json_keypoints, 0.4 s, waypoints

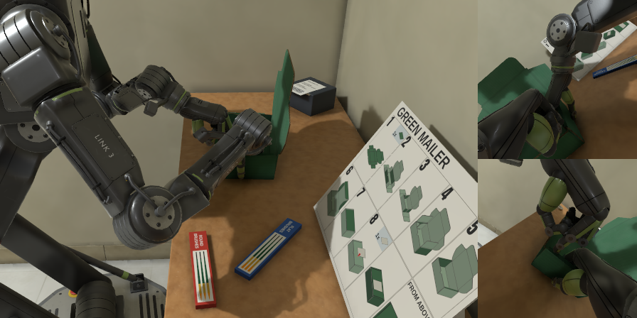R 419 -69 821, 2 7 -100, 21 98 7, 7, tips 15 47 124, 21 69 125, 4 69 125, -13 68 121, -27 69 109. L 377 -41 883, 31 -14 -94, -87 36 -34, 0, tips 21 -43 80, 17 -46 124, 6 -43 75, -10 -40 66, -23 -39 60. Base. Camera 188 -946 1422, 21 83 -52, 97 -24 2
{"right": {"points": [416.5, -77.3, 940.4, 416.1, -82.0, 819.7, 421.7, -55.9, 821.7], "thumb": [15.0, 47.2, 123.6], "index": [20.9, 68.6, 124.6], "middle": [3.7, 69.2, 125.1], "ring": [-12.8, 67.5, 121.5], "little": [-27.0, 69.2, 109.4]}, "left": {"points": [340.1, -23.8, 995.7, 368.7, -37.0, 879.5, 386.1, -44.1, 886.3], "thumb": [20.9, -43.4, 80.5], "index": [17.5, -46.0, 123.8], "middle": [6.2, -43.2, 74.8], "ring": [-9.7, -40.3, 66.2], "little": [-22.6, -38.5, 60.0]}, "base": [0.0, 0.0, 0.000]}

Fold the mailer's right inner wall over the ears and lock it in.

{"right": {"points": [417.5, -77.3, 940.0, 417.7, -78.9, 819.6, 422.0, -58.9, 821.1], "thumb": [17.0, 52.0, 121.8], "index": [20.9, 66.6, 124.2], "middle": [3.7, 69.1, 125.1], "ring": [-11.8, 66.4, 121.4], "little": [-26.8, 69.0, 109.4]}, "left": {"points": [344.4, -26.4, 976.7, 370.1, -36.6, 859.5, 387.7, -43.8, 865.7], "thumb": [20.9, -43.9, 80.4], "index": [14.7, -60.0, 126.5], "middle": [6.2, -43.2, 74.7], "ring": [-9.9, -39.7, 66.6], "little": [-22.5, -38.6, 59.9]}}
